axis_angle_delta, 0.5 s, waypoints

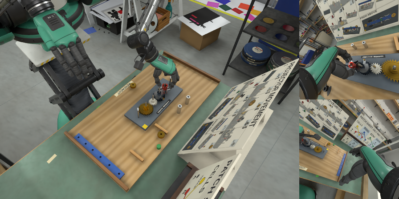R 418 -106 324, 0 0 -100, 100 0 0, 96, tips 15 -12 123, 21 106 124, 4 106 125, -13 107 122, -28 104 102. L 515 183 76, 3 1 -100, -80 -60 -3, 31, tips 15 -24 125, 24 -70 126, 7 -69 125, -10 -40 69, -21 -39 59. Base. Camera 875 -282 724, -43 44 -79, 71 70 1

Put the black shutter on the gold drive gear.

right position: -0.1 0.1 0.1; rotation: 0.92 -0.31 -0.24 0.1
left position: -2.1 2.1 5.0; rotation: -0.01 -0.01 1.00 8.3; gripper: 3.0; thumb: 0.0 0.1 0.0; index: 0.0 0.1 0.0; middle: 0.0 0.0 0.0; ring: 0.0 0.0 -0.1; little: 0.0 0.0 0.0
base: 0.0 0.0 -0.1
